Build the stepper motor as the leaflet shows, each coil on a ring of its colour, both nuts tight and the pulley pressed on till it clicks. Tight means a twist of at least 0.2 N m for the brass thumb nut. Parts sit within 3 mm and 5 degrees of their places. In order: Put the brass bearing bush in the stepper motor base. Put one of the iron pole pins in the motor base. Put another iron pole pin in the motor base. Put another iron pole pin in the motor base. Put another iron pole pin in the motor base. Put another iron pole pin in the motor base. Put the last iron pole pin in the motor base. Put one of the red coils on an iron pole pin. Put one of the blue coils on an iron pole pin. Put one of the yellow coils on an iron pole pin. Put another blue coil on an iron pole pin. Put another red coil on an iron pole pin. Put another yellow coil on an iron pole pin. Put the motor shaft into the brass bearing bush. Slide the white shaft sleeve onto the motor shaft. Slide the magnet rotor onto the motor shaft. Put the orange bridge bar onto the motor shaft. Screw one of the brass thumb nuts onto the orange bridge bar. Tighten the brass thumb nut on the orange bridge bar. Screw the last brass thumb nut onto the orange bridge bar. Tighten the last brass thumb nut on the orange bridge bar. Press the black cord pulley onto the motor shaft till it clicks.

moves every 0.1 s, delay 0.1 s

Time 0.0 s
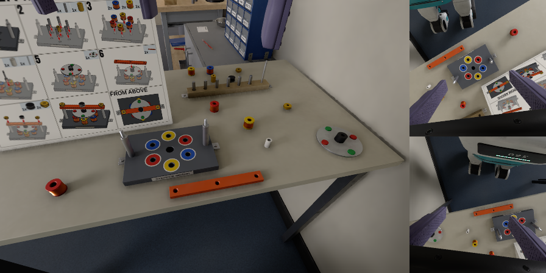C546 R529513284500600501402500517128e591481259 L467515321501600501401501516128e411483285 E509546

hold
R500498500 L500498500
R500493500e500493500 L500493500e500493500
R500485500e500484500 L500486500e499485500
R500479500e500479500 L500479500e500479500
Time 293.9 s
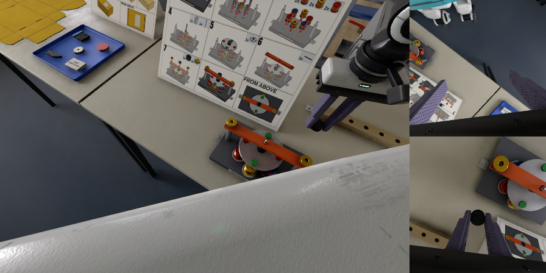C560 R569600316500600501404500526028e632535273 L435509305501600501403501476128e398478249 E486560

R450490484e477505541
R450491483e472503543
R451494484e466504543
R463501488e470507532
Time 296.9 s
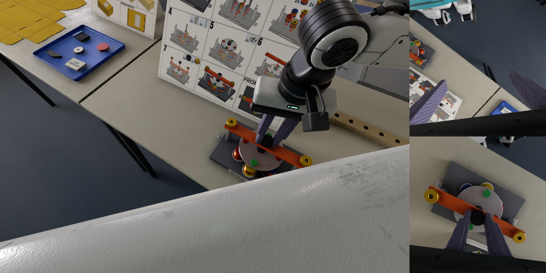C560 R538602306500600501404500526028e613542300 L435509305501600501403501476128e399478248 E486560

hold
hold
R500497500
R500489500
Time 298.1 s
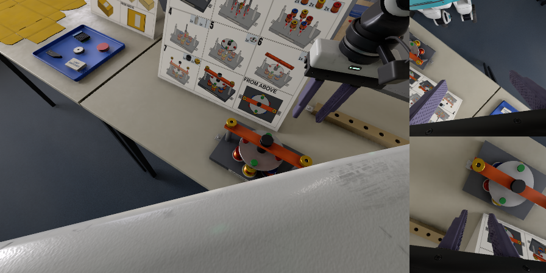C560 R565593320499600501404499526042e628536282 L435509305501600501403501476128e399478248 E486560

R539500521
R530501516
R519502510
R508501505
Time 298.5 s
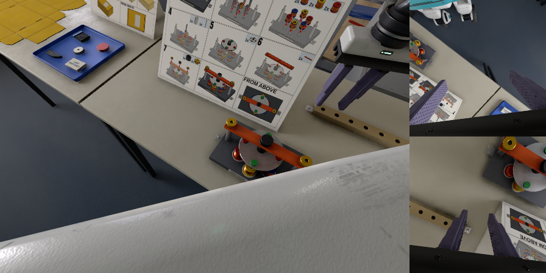C560 R580593328499600501404499526042e632534274 L435509305501600501403501476128e399478248 E486560

hold
R500500500
hold
R500500500
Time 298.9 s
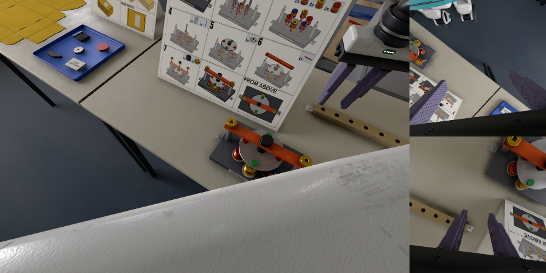C560 R581593328500600501404499526042e632534274 L435509305501600501403501476128e399478248 E486560

hold
hold
hold
hold
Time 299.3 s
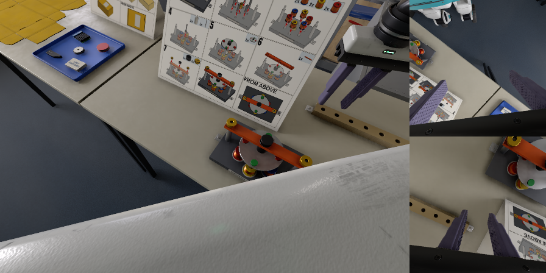C560 R581593328500600501404499526042e632534274 L435509305501600501403501476128e399478248 E486560

hold
hold
hold
hold
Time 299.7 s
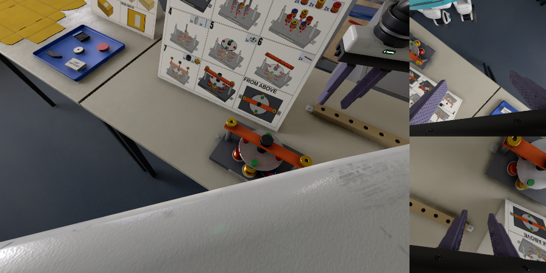C560 R581593328500600501404499526042e632534274 L435509305501600501403501476128e399478248 E486560

done
